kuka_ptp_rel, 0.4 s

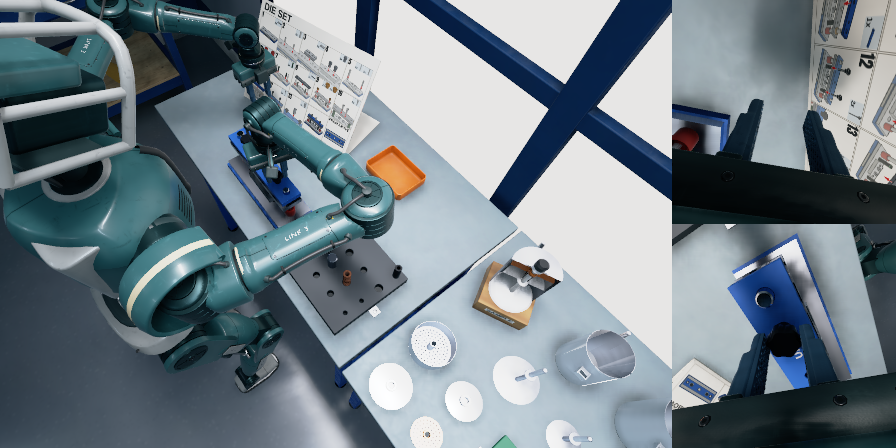R joints 96 21 -95 114 -87 84 -157, 358 -19 1014, 2 2 -100, -94 35 -1, 30. L joints 98 45 -109 86 97 -77 -57, 520 263 969, 0 0 -100, 99 -11 0, 40. Torso joints 440. Base. Camera 74 -529 1808, 33 34 -88, 73 -68 1

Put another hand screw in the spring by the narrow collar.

R: PTP_REL {A1 0.06, A2 0.02, A3 0.07, A4 0.32, A5 -0.32, A6 -0.17, A7 1.57}
R: GRIP(0.0)
L: PTP_REL {A1 0.03, A2 0.06, A3 0.00, A4 0.09, A5 -0.02, A6 0.00, A7 0.03}
